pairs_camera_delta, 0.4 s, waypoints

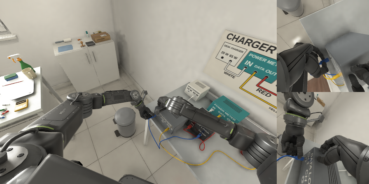R 138 94 666, -1 61 79, -14 -79 60, 15, tips 13 26 104, 20 53 105, 5 53 105, -8 34 55, -18 33 50. L 101 164 698, 79 55 -25, 10 -53 -84, 2, tips 15 -28 90, 17 -47 92, 6 -38 53, -8 -36 47, -18 -35 43. Base. Head 18 47. Camera 660, 0 -68 -73

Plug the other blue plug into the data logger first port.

R: position x=+1 y=+10 z=+10 rotation rx=+0.1 ry=+0.2 rz=+0.0 grip=+10 thumb thumb_x=+0 thumb_y=-10 thumb_z=+3 index index_x=+0 index_y=+0 index_z=+0 middle middle_x=+0 middle_y=+0 middle_z=+0 little little_x=+0 little_y=+0 little_z=+0 | L: position x=+10 y=-4 z=+5 rotation rx=-0.7 ry=-0.6 rz=+0.7 grip=-2 thumb thumb_x=+2 thumb_y=-19 thumb_z=-12 index index_x=+3 index_y=+19 index_z=-15 middle middle_x=+0 middle_y=+0 middle_z=+0 ring ring_x=+0 ring_y=+0 ring_z=+0 little little_x=+0 little_y=+1 little_z=+1 | base forward=+0 left=+0 turn_left=+0.0
